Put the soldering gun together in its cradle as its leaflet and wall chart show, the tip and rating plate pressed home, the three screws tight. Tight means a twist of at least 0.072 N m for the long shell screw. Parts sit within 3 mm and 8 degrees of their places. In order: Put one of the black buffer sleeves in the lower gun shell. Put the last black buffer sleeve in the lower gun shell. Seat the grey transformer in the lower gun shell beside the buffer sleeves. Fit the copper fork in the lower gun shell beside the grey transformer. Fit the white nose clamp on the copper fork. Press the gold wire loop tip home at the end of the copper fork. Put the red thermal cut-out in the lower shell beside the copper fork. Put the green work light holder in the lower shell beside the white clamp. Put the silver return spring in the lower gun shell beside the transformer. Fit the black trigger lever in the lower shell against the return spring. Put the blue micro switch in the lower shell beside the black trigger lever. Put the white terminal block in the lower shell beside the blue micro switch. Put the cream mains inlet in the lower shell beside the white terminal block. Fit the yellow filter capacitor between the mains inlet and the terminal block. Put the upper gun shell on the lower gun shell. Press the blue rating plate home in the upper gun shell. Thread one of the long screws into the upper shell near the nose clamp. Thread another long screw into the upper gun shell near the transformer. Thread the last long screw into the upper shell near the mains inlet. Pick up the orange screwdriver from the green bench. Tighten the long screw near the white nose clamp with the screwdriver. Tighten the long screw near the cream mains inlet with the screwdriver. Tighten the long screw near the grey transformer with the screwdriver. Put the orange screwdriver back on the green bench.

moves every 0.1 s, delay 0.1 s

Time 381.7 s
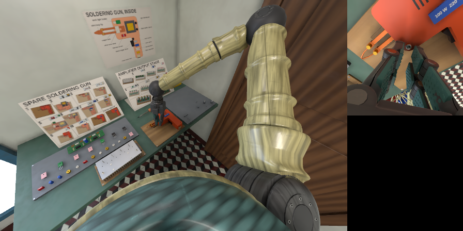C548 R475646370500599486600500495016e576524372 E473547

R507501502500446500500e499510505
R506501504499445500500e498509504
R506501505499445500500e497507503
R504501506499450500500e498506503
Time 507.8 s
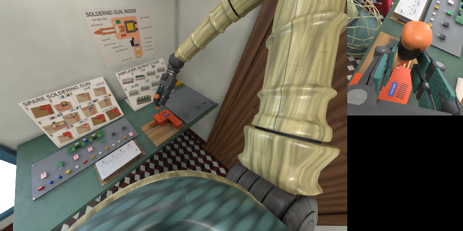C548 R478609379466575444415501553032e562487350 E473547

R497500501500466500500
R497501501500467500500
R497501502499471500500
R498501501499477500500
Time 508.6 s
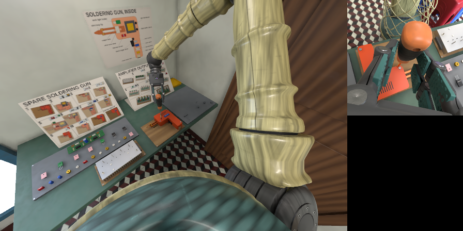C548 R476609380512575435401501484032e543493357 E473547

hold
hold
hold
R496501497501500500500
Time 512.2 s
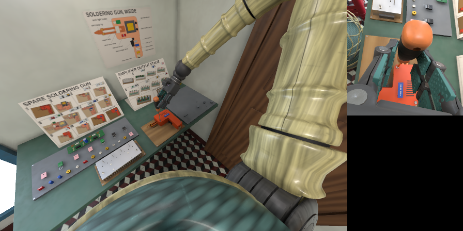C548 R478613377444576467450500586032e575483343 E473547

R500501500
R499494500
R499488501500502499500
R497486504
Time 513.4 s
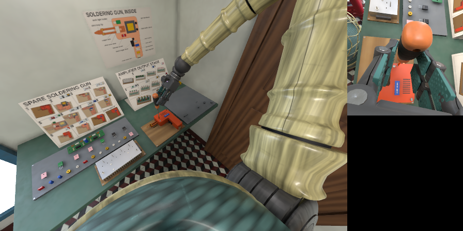C548 R477609379444576468451501587032e574481341 E473547

hold
R497499499501494499500
R495499500501487498500
R494500503501478499500
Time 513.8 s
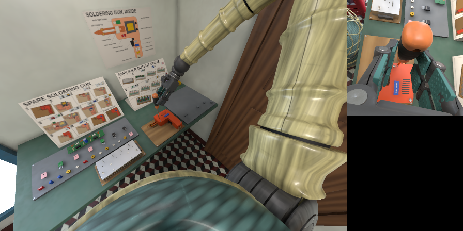C548 R476609379448578464443501582032e570481342 E473547

R495500504500471500500
R496500505500468500500
R494500504500467500500
R493500502500471500500
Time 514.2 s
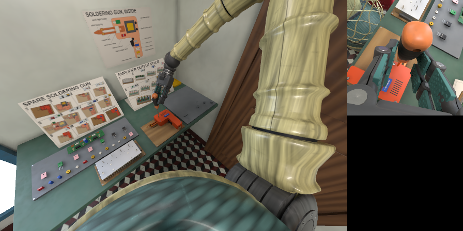C548 R474609381470578445412500548032e558487350 E473547

R495500502500476500500
R497499501500483500500e486509510
R498500500499489500500
R499500500
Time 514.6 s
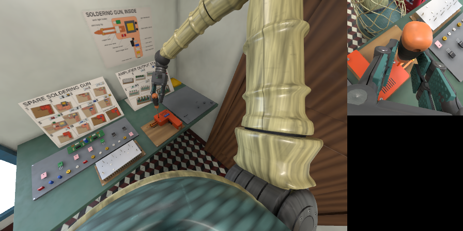C548 R473609382487578438402500522032e551491354 E473547

R499500500500499500500
hold
hold
hold
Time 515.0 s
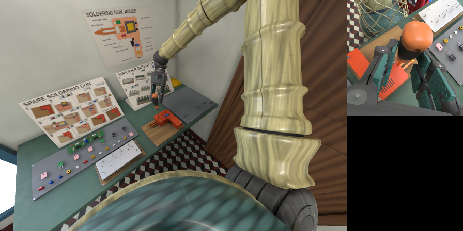C548 R473609382487578438402500521032e551491355 E473547

R505500494
R508501489
R507504491
R503506496
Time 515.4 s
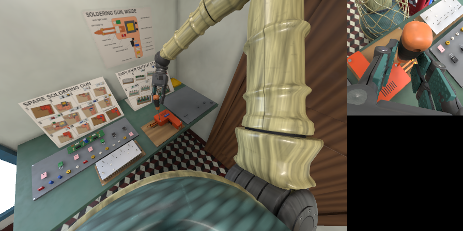C548 R475610379487578438402500521032e553490354 E473547

R500508499500499500500
R500508500
R500504500
hold
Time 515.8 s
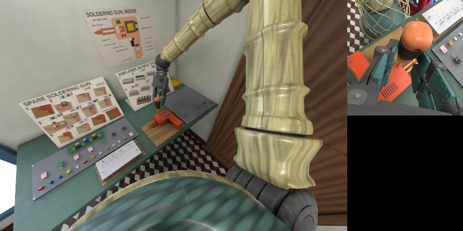C548 R476613379487577438402500520032e553491355 E473547

hold
R500504500
hold
R500505499
hold
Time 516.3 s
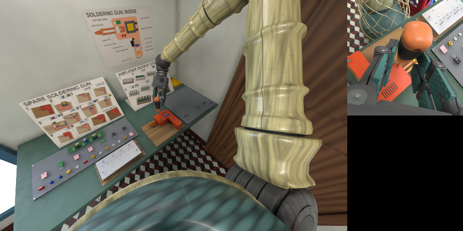C548 R476613379487577438402500520032e553491355 E473547

hold
R501505499501508499500
R502505499501515499500
R503505499501517500500
R503505499501516499500
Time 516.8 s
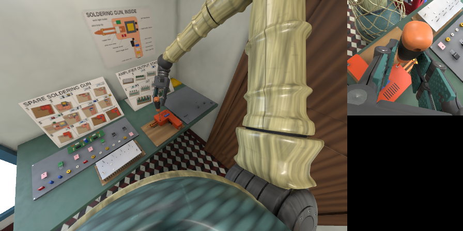C548 R476613379478577440406500533032e558490353 E473547

R501505499501510498500
hold
hold
hold
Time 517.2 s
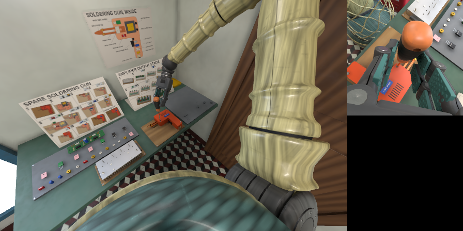C548 R476613379472577443410500544032e559488352 E473547

hold
R502505499501508499500
R502505498501515499500
R503505498501517499500
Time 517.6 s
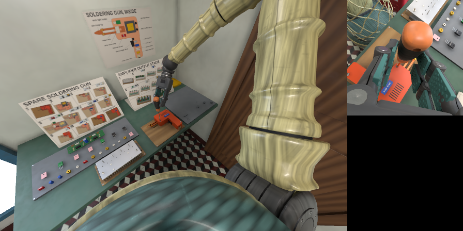C548 R477613379467577446414500551032e563487350 E473547

R503505499501516499500
R501505499500510499500
hold
hold
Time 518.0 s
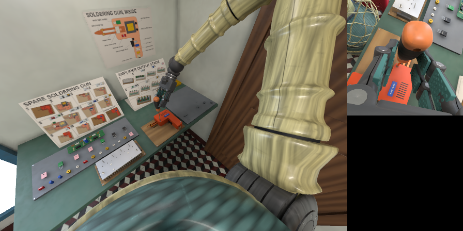C548 R477613378458577453425499566032e566486348 E473547

R501504499501508498500e505498496
R502504498501515499500e511495492
R503504497501517499500e511494490
R502504498500516499500e508493490
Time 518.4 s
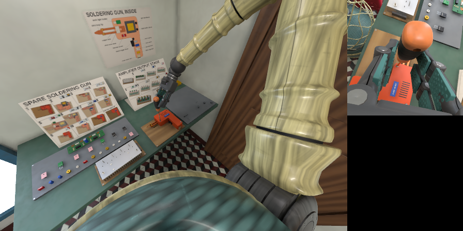C548 R478613378451578460435499576032e571484345 E473547

R501504499499510499500e503496494
Re499499499
hold
R499503499
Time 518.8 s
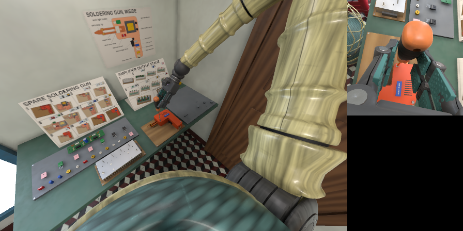C548 R478613377447577465445500583032e573483343 E473547

hold
hold
R500503498500508499500
R501503497500515499500
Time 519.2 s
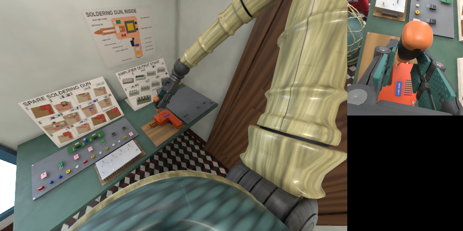C548 R478613377447577466446500584032e574482342 E473547

R502503497500517499500
R501503498499517499500
R500503499499512499500
hold
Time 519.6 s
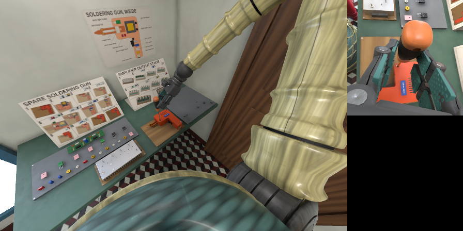C548 R479613376441578478465500594033e577480338 E473547

R500503500
hold
hold
R500503499500509499500
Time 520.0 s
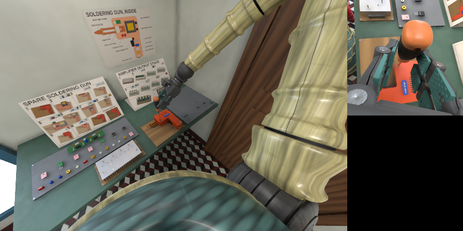C548 R479613376440577479467500594032e577480338 E473547

R500503498500517499500
R501503497500519499500
R501503497500518499500
R500503498500512499500
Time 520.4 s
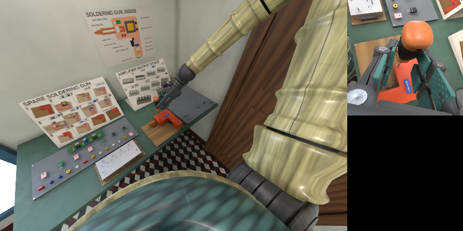C548 R479613375437578491486500599033e580478335 E473547

hold
hold
hold
R499494500
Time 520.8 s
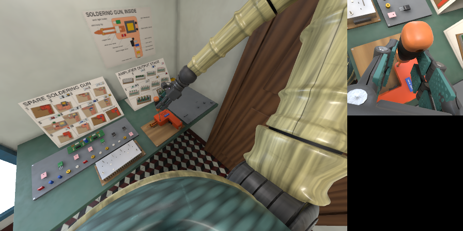C548 R479613375437578495492500600033e581478334 E473547

R500486500499500499500
R502484501500490500500
R507487501500479501500
R510497503499469500500e498511517
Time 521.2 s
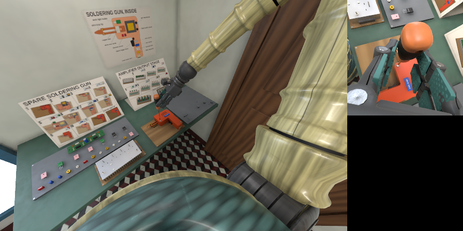C548 R480608376439578486477500597033e578475332 E473547

R510502505499463500500e494517524
R509502504499461500500
R509500501500461500500
R508500501500461500500
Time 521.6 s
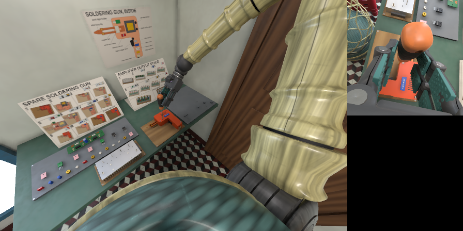C548 R485608377457578455428500569033e573482341 E473547

R508501501499461500500
R508502501499460500500
R507501499499460500500
R507500498500460500500e473509514
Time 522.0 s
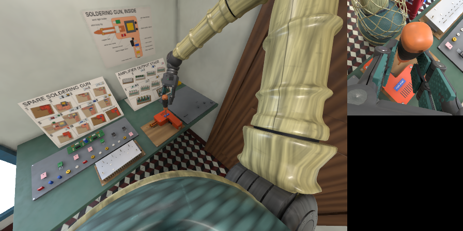C548 R488609377489578438401500517033e562487349 E473547

R507500497500460500500e474507511
R507500497500460499500e474504507
R507501496500461499500
R507500495499461500500
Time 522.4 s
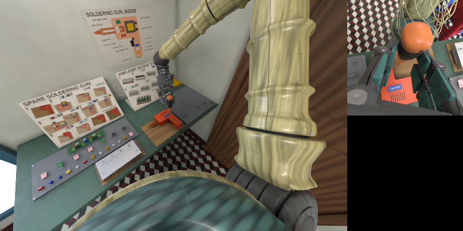C548 R492609376526578443409500459033e552489352 E473547

R508500494499460500500
R509500493500460499500e485493494
R509500493500460499500e490492492
R510500493500460500500e495490490
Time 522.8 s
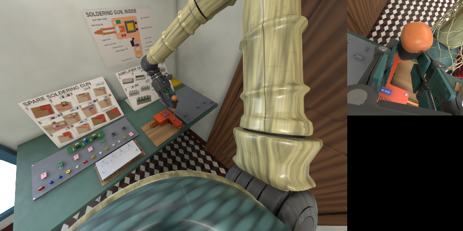C548 R496609373554578467448500415033e546486350 E473547

R511500492500460500500e500488488
R512500492500461500500e505487487
R512500492499462500500e509487487
R511499493499466500500e513489488
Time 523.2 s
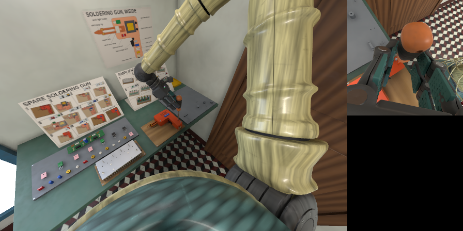C548 R501609370563578503505500400033e547481345 E473547

R510500494500472500500e514491489
R507500495500480500500e512494492
R504500497500487500500
R502499499500494500500
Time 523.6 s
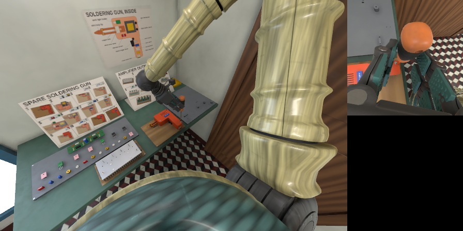C548 R504609368558578523537500407033e552478341 E473547

hold
hold
hold
hold
R502501504500499501500
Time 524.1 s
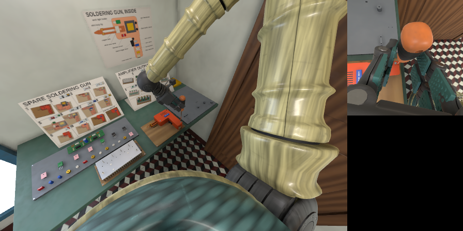C548 R505609368558578524538500407033e553477341 E473547

R504503508500499502500
R503506506500500502500
R501507502
R499507500
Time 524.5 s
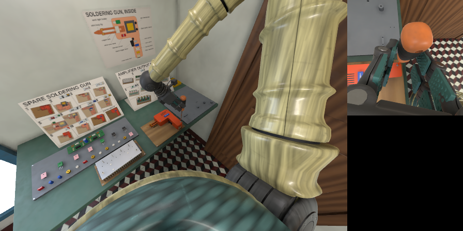C548 R506612371556579524538501408033e555479342 E473547

R499506499
R500504500
hold
hold
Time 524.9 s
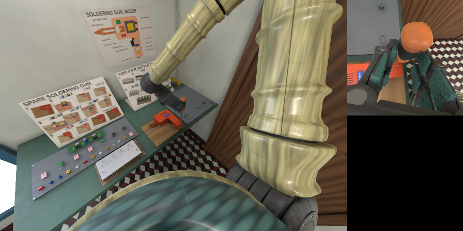C548 R506613371556579524539501408033e553479343 E473547

R499503501500508500500e499505506
R499505502500516500500
R499505503500523501500
R500505504500528501500e498510511
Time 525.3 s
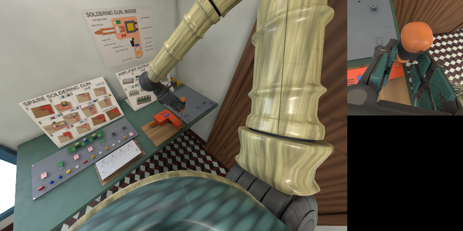C548 R505613372561579511518501402033e551481346 E473547

R501505505501529501500e502512512
R502504505501530501500
R502504504501530502500
R502504504501530501500e509509508
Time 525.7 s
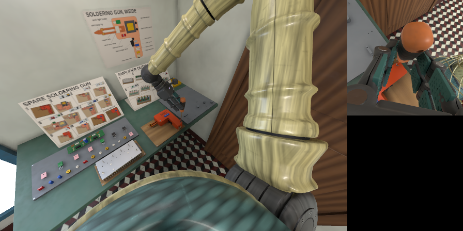C548 R505613374560579484473500404033e551485350 E473547

R503504504501530501500e512509508
R503504504502530501500e514507506
R504504503502530501500e515507505
R504504503501530500500e517506503
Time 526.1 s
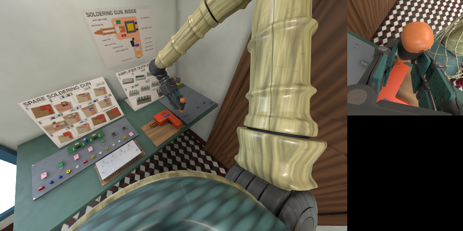C548 R506614375546579460434501425033e557489352 E473547

R504504503501530500500e519505502
R504504503502530500500e521504500
R505504502502531500500
R505504501502531500500
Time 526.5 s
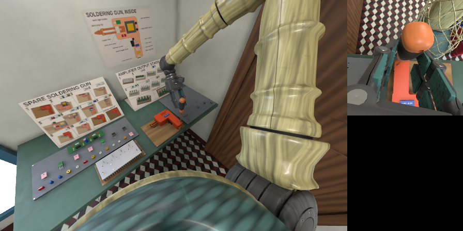C548 R508614377525579444408501461033e565490353 E473547

R505504501501531500500
R505504500501530499500e528501493
R504504500501527499500e525500492
R504504500501521500500
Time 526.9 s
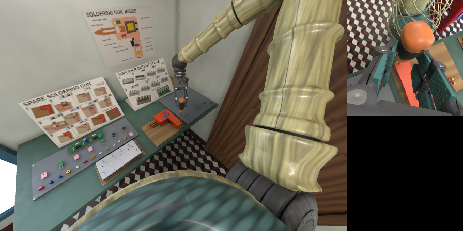C548 R509614377500579438400501502032e576491350 E473547

R502503500501512500500
hold
hold
R500495499501502500500
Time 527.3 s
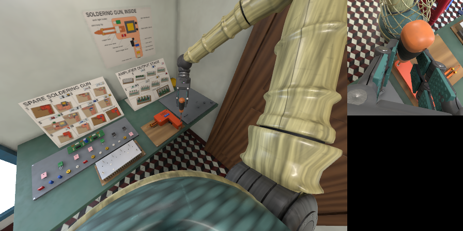C548 R510614377494579439401501511032e578490349 E473547

R499488500
R493485505500495500500
R484483512498487500500
R475493520499477499500
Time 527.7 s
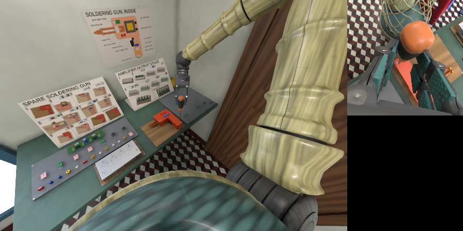C548 R507609380499580440400501503032e574489349 E473547

R469500526499470499500e450514525
R467502527499467500500
R467501526500466500500
R467499524500466500500
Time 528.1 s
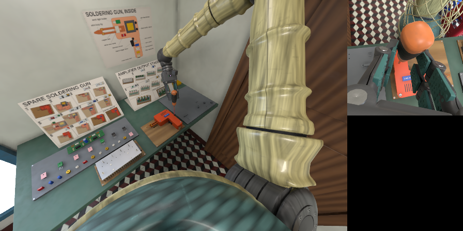C548 R493609391528579446410501456032e551495357 E473547

R468499523500467500500
R473501520500472500500e464510506
R480501516500477500500e474508504
R487500511501483500500e482504502
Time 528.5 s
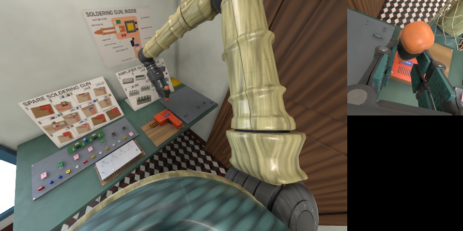C548 R482609400548579462437501423032e535499361 E473547

R491499507501489500500e489502500
R495500502e494501500
hold
hold
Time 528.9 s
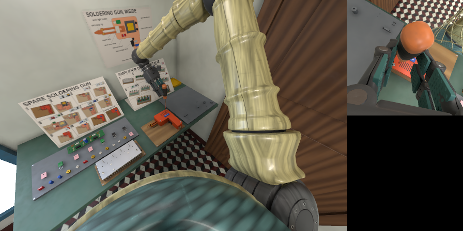C548 R479610402552579467445502417032e532499361 E473547

R500499500
hold
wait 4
R501500500
hold
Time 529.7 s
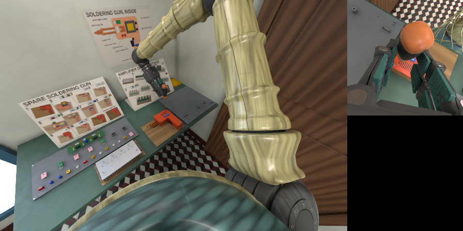C548 R479609402551579467445501417032e532500361 E473547

hold
hold
R502502504500500501500
R504505509501500502500
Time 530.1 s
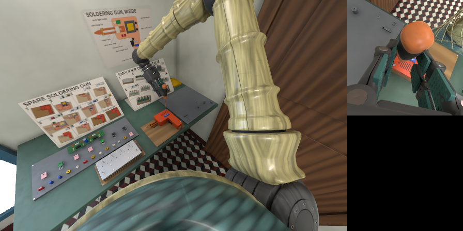C548 R480610402551579467445501417032e532500361 E473547

R503507507501500502500
R501507503
R500507500
R499506499
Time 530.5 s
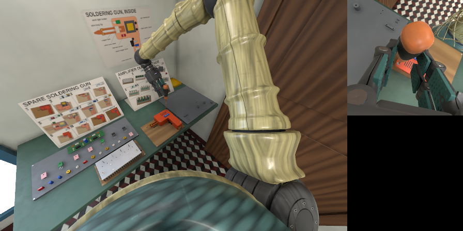C548 R481613405549581468444501417032e533502362 E473547

R500504499
hold
hold
R501504501500508500500
